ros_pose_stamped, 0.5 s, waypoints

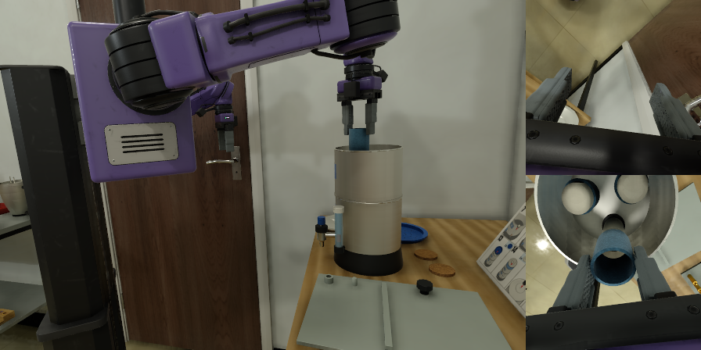R 550 -81 366, 0 0 -100, 39 -92 0, 48. L 325 385 313, 0 0 -100, 0 100 0, 94. Base. Camera 47 -699 398, 35 92 -17, 93 -37 -6
right_pose: {position: {x: 0.5496, y: -0.0805, z: 0.3660}, orientation: {x: 0.980, y: 0.201, z: 0.002, w: 0.000}}
right_gripper: {position: 0.0484}
left_pose: {position: {x: 0.3255, y: 0.3854, z: 0.3125}, orientation: {x: -0.001, y: -1.000, z: 0.001, w: 0.001}}
left_gripper: {position: 0.0940}
base: {forward: 0.0000, left: 0.0000, turn_left: 0.000}

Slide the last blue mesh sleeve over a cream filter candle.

right_pose: {position: {x: 0.5496, y: -0.0810, z: 0.3210}, orientation: {x: 0.980, y: 0.201, z: 0.002, w: 0.000}}
right_gripper: {position: 0.0461}
